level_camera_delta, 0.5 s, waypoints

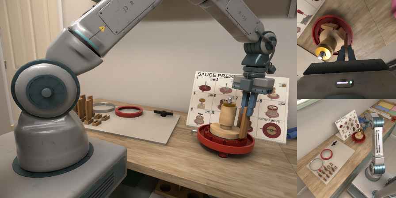R 347 177 579, 0 100 0, 52 0 -85, 9. Base. Camera 344, 1 24 97, 100 -4 0

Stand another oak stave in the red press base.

R500505501500500500491 B500500500
